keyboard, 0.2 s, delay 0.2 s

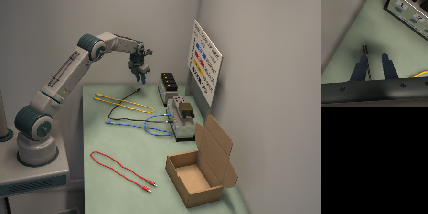R -7 965 1670, 18 96 20, 77 -1 -64, 28. Base. Camera 1913, 6 56 83, 99 -10 0

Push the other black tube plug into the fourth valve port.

> f6 w1
